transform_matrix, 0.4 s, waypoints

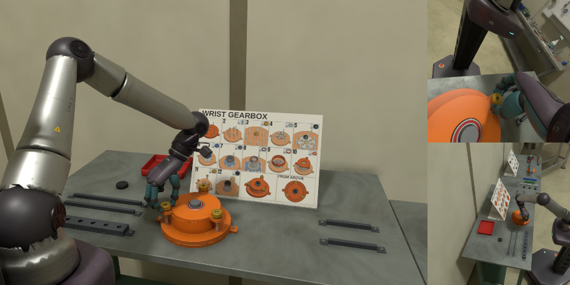R 429 -66 87, 0 0 -100, -76 65 0, 25, tips 15 26 125, 24 65 125, 6 65 125, -10 40 66, -22 39 60. Base. Camera -298 -445 586, 89 29 -36, 30 -95 -1
matrix: -0.647 -0.763 0.000 0.429 -0.763 0.647 -0.001 -0.066 0.001 -0.001 -1.000 0.087; gripper: 0.025; thumb: 0.015 0.026 0.125; index: 0.024 0.065 0.125; middle: 0.006 0.065 0.125; ring: -0.010 0.040 0.066; little: -0.022 0.039 0.060
base: 0.000 0.000 0.000

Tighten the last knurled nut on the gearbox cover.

matrix: -0.990 0.142 0.001 0.429 0.142 0.990 0.003 -0.067 -0.001 0.003 -1.000 0.087; gripper: 0.006; thumb: 0.017 0.047 0.118; index: 0.022 0.056 0.122; middle: 0.005 0.057 0.121; ring: -0.010 0.040 0.061; little: -0.020 0.040 0.055
